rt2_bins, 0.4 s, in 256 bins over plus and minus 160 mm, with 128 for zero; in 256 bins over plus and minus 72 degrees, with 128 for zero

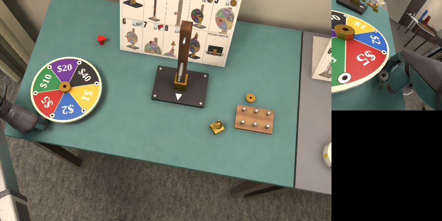R 595 343 22, 17 -6 -98, -32 -95 0, 36, tips 15 21 122, 24 72 123, 6 72 122, -8 30 74, -18 31 66. Base. Camera 380 -190 1131, 31 8 -95, 24 -97 0

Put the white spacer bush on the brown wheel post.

0 129 128 125 128 128 128 153 128 131 128 128 127 128 128 128 128 127 129 129 128 129 130 128 128 128
